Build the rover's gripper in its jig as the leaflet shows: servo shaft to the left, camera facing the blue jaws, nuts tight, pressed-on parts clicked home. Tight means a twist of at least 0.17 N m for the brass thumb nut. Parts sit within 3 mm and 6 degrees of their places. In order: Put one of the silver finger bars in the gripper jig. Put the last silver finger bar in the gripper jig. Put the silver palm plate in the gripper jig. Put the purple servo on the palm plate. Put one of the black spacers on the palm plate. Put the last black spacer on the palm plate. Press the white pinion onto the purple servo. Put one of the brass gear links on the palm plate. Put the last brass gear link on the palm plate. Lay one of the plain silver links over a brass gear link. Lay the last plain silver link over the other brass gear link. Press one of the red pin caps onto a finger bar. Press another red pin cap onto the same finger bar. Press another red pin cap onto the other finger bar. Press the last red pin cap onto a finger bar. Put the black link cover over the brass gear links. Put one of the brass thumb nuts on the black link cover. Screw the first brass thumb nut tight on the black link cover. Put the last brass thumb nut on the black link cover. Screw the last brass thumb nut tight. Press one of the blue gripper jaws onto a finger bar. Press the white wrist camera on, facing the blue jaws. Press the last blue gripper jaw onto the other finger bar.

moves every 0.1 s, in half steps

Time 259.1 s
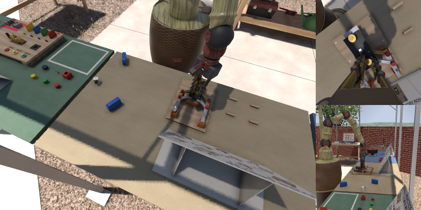C557 R552644365500600500552500415019e544485419

R498496501500626500500
R498496501500626500500
R496496501500626500500
R496496501500628500500
R496496501500628500500
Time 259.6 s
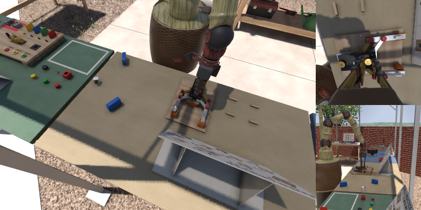C557 R552644365500600500456500410019e544485419

R496496501498628501500
R496496501498626501500
R496496501500626500500
R496496501500626500500
R497496503500628500500
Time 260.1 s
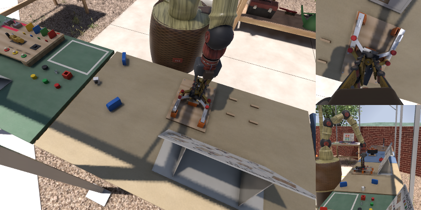C557 R551644365500600501401500511019e544485419

R497496503498628501500
R497496503498626501500
R497496503500626500500
R497496503499626498500
R497496503499628498500
